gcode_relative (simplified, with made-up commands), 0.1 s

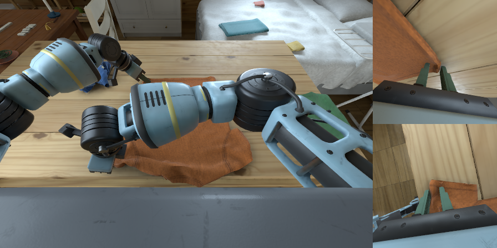R 329 240 837, 0 38 -93, 100 0 0, 24. L 697 185 837, 33 -34 -88, 71 71 0, 28. Base. Head 0 58. Camera 193 0 1266, 53 0 -85, 0 -100 0

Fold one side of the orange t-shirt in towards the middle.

T1 G91 G1 X1.1 Y-0.5 Z-0.2 A0.0 B0.0 C0.0 S21.2
T2 G91 G1 X-0.9 Y-1.5 Z0.1 A0.0 B0.0 C0.0 S23.4
